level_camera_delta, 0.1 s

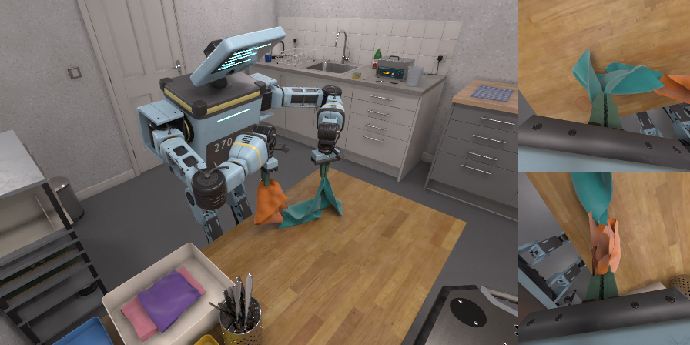R -1 639 919, 0 100 -1, 51 0 -86, 3. L 256 690 1033, 0 100 0, -96 1 -27, 3. Base. Camera 1651, -2 54 84, 100 4 0

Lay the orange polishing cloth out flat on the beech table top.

R499501499500500500497 L501503503500499500502 B500500500
